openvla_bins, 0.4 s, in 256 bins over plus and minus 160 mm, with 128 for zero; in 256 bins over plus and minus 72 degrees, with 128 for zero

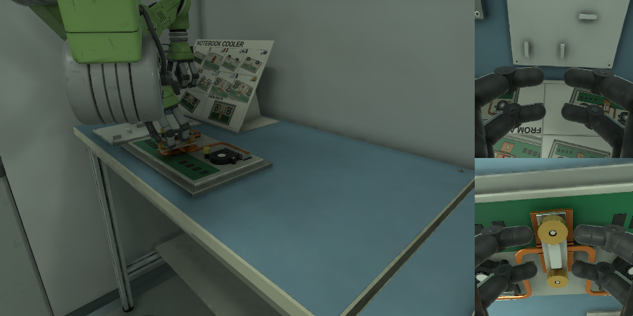R -157 -36 716, 15 86 48, -61 -30 73, 33, tips 19 -24 130, 18 24 130, -18 24 131, -18 -24 130. L -183 -231 1016, 1 92 39, -66 -28 69, 15, tips 18 15 130, 18 -16 131, -18 -15 130, -18 15 130. Base. Camera 283, -1 -92 -39

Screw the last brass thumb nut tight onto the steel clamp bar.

116 127 133 120 47 88 66 128 128 128 128 128 128 128 128 128 128 128 128 128 128 128 128 128 128 31 128 128 128 128 128 128 128 128 128 128 128 128 128 128 128
